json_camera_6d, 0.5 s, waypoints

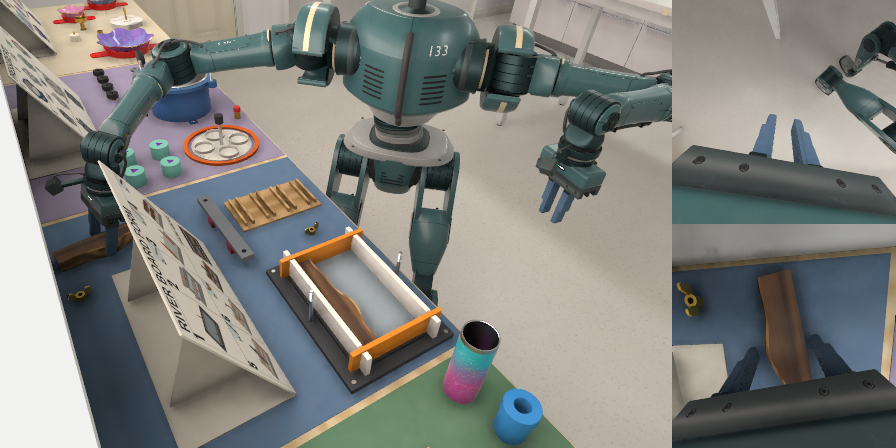R -494 33 1022, -24 84 49, -67 -50 55, 72. L 417 -24 933, -5 76 64, -38 -61 69, 22. Base. Camera 733, 5 -76 -65
{"right": {"position": [-0.494, 0.033, 1.022], "rotation": [-0.704, 0.198, -0.682, -0.670, -0.504, 0.545], "gripper": 0.072}, "left": {"position": [0.417, -0.024, 0.933], "rotation": [-0.923, 0.212, -0.323, -0.383, -0.609, 0.695], "gripper": 0.022}, "base": [0.000, 0.000, 0.000]}

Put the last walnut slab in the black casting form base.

{"right": {"position": [-0.493, 0.038, 1.026], "rotation": [-0.699, 0.202, -0.687, -0.676, -0.501, 0.541], "gripper": 0.032}, "left": {"position": [0.417, -0.024, 0.933], "rotation": [-0.922, 0.211, -0.323, -0.383, -0.609, 0.695], "gripper": 0.022}, "base": [0.000, 0.000, 0.000]}
